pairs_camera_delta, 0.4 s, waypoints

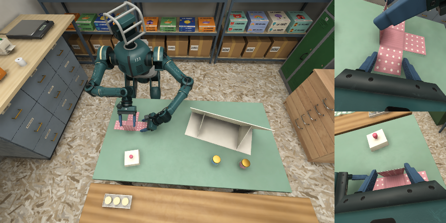R -255 84 981, -2 98 20, -100 -3 4, 76. L -168 97 1050, -75 32 58, 7 -84 54, 70. Base. Camera 1805, -3 -54 -84

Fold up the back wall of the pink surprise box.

R: position x=+3 y=-22 z=+40 rotation rx=+0.7 ry=+0.3 rz=+0.4 grip=-3 | L: position x=+0 y=+3 z=+1 rotation rx=+0.1 ry=-0.5 rz=-0.8 grip=-10 | base forward=+0 left=+0 turn_left=+0.0
